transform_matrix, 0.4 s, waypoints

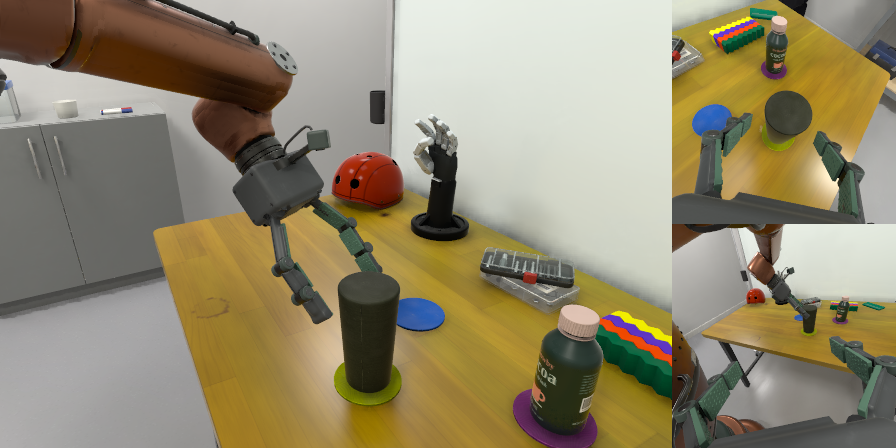R 388 -70 254, 32 87 -38, 95 -28 14, 138. L 621 275 132, 62 -18 -76, -29 -96 0, 105. Camera 759 -174 423, -29 87 -40, 95 30 -2
right matrix: -0.018 0.948 0.318 0.388 0.403 -0.285 0.870 -0.070 0.915 0.144 -0.377 0.254; gripper: 0.138
left matrix: 0.728 -0.287 0.623 0.621 -0.220 -0.958 -0.184 0.275 0.649 -0.003 -0.761 0.132; gripper: 0.105

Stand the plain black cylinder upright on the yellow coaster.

right matrix: -0.018 0.948 0.319 0.387 0.404 -0.285 0.869 -0.070 0.915 0.145 -0.378 0.254
left matrix: 0.730 -0.289 0.620 0.579 -0.220 -0.957 -0.188 0.288 0.647 0.001 -0.762 0.209
